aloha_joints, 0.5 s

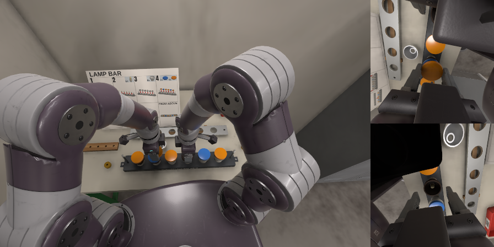R joints -27 2 29 127 0 21 -54, 284 -74 118, 1 0 -100, 99 -14 1, 69. L joints -30 2 29 120 0 29 -68, 302 52 137, 0 0 -100, -99 14 1, 52. Torso joints 730. Base. Camera 10 -13 744, 55 -10 -83, -19 -98 0
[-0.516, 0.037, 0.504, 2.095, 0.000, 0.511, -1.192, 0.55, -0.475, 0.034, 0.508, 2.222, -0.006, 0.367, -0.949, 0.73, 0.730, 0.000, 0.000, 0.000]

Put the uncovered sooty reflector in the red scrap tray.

[-0.516, 0.036, 0.504, 2.095, 0.000, 0.511, -1.192, 0.45, -0.465, 0.141, 0.598, 2.179, -0.010, 0.213, -0.954, 0.73, 0.730, 0.000, 0.000, 0.000]
